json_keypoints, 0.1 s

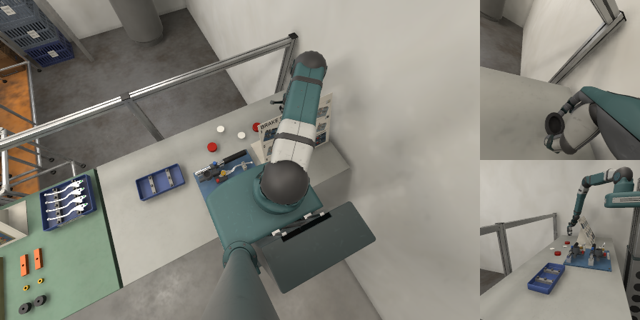R 532 -393 60, -2 2 -100, 75 -66 -2, 25, tips 15 19 124, 15 73 125, 7 44 67. Base. Head -25 68. Camera -8 148 1002, 34 -16 -93, -42 -91 0
{"arm": {"points": [534.3, -394.6, 179.8, 515.5, -377.8, 60.3, 549.3, -407.5, 59.3], "thumb": [14.9, 18.6, 124.1], "index": [14.9, 73.3, 125.1], "middle": [6.7, 44.0, 66.7]}, "base": [0.0, 0.0, 0.000], "head": [-0.437, 1.188]}

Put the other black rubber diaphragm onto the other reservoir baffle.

{"arm": {"points": [525.8, -355.9, 212.1, 512.4, -345.2, 92.4, 535.9, -364.2, 91.9], "thumb": [15.0, 23.0, 123.8], "index": [15.5, 68.6, 124.4], "middle": [6.6, 43.9, 66.9]}, "base": [0.1, 0.0, 0.000]}
